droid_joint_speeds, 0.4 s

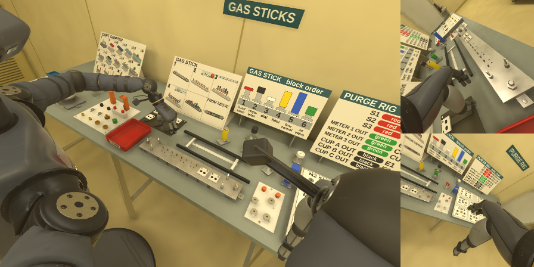R joints 50 122 -26 110 117 -71 4, 351 -492 1207, 0 0 -100, 100 0 0, 96, tips 15 -12 123, 21 106 124, 4 106 125, -13 107 122, -28 104 102. L joints 70 46 -76 93 98 -59 -39, 539 134 894, 0 0 -100, -21 98 0, 45, tips 15 -17 124, 24 -77 125, 6 -77 125, -10 -40 66, -22 -39 59. Torso joints 676. Base. Camera 117 -455 1520, 56 49 -66, 71 -70 8

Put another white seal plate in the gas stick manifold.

[0.00, 0.00, 0.00, 0.00, 0.00, 0.00, 0.00, 0.00, 0.000, 0.000, 0.000, 0.000, 0.000, 0.000, 0.000, 0.000, 0.000, 0.000, 0.000, 0.000, 0.000, 0.000, 0.000, -0.12, 0.29, 0.20, -0.32, 0.33, -0.27, -0.71, 0.52, 0.000, 0.000, 0.000, 0.000, 0.000, 0.000, 0.000, 0.000, 0.000, 0.000, 0.000, 0.000, 0.000, 0.000, 0.000, 0.000, 0.000, 0.000, 0.000]
